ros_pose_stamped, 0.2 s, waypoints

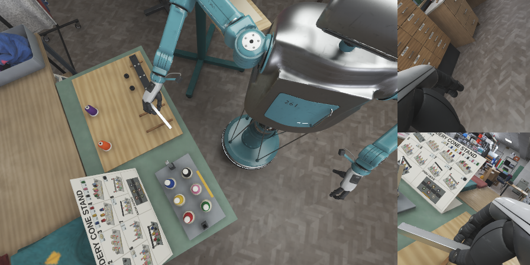R 229 -564 156, 30 12 -95, 85 -48 21, 10, tips 15 35 125, 21 60 126, 5 60 125. L 294 325 -14, 0 0 -100, -100 0 0, 96, tips 15 12 123, 21 -106 124, 4 -106 125. Base. Camera 510 -258 928, -29 -11 -95, -28 96 -3
right_pose: {position: {x: 0.2289, y: -0.5641, z: 0.1562}, orientation: {x: 0.845, y: 0.509, z: 0.162, w: 0.029}}
right_gripper: {position: 0.0095}
right_thumb: {thumb_x: 0.0152, thumb_y: 0.0354, thumb_z: 0.1246}
right_index: {index_x: 0.0207, index_y: 0.0597, index_z: 0.1256}
right_middle: {middle_x: 0.0045, middle_y: 0.0602, middle_z: 0.1253}
left_pose: {position: {x: 0.2944, y: 0.3246, z: -0.0144}, orientation: {x: -0.707, y: 0.707, z: 0.000, w: 0.000}}
left_gripper: {position: 0.0960}
left_thumb: {thumb_x: 0.0152, thumb_y: 0.0119, thumb_z: 0.1231}
left_index: {index_x: 0.0212, index_y: -0.1056, index_z: 0.1243}
left_middle: {middle_x: 0.0041, middle_y: -0.1062, middle_z: 0.1253}
base: {forward: 0.0000, left: 0.0000, turn_left: 0.000}

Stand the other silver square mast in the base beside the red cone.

right_pose: {position: {x: 0.2680, y: -0.5332, z: 0.1761}, orientation: {x: 0.816, y: 0.557, z: 0.136, w: 0.076}}
right_gripper: {position: 0.0000}
right_thumb: {thumb_x: 0.0164, thumb_y: 0.0473, thumb_z: 0.1207}
right_index: {index_x: 0.0203, index_y: 0.0529, index_z: 0.1231}
right_middle: {middle_x: 0.0047, middle_y: 0.0563, middle_z: 0.1240}
left_pose: {position: {x: 0.2944, y: 0.3245, z: -0.0143}, orientation: {x: -0.707, y: 0.707, z: 0.000, w: 0.000}}
